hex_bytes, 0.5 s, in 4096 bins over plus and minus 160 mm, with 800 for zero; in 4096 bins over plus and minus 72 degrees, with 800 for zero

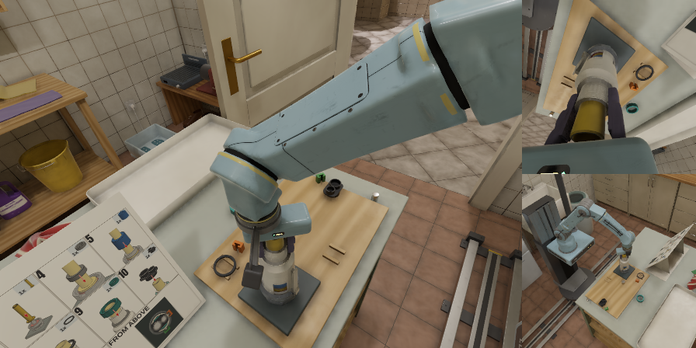R -32 416 257, 1 100 0, -99 0 -14, 40. Camera 603, -6 68 73, 100 9 0

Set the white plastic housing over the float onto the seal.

80A8067EE7FC7FD7FF430
